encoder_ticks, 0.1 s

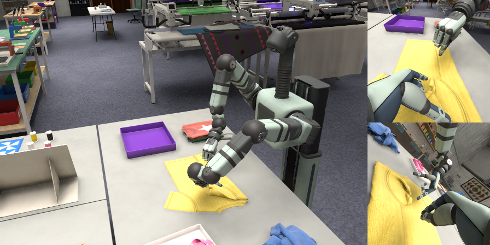R joints 143 -9 20 130 -20 37 -31, 431 38 79, 22 22 -95, 67 68 31, 0, tips 12 36 105, 15 43 106, 5 37 58, -8 34 52. L joints 111 13 -1 63 -65 -65 -1, 464 158 59, -74 -1 -67, -34 86 37, 60, tips 13 11 103, 13 -89 104, 5 -36 63, -8 -34 56. Torso joints 644. Base. Camera 896 1185 893, -26 -86 -44, -95 30 -3
3671,1947,2280,3521,1818,2470,1690,0,12,36,105,15,43,106,5,37,58,-8,34,52,3313,2193,2038,2768,1306,1305,2041,60,13,11,103,13,-89,104,5,-36,63,-8,-34,56,644,0,0,2048

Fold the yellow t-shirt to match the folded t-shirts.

3674,1947,2283,3521,1821,2467,1694,0,13,45,101,15,33,102,5,37,55,-8,34,50,3316,2194,2041,2773,1314,1303,2035,61,13,11,103,13,-89,103,5,-36,63,-8,-34,56,669,0,0,2048
